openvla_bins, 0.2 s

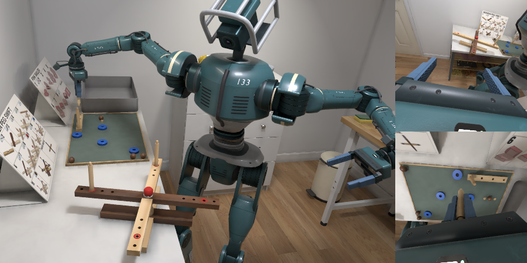R -571 -180 1532, -10 89 44, -54 -42 73, 14. L 430 125 960, -95 31 2, -12 -45 88, 110. Base. Camera 796, 10 -89 -44

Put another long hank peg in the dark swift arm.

151 143 103 128 128 128 0 128 128 128 128 128 128 255 128 128 128
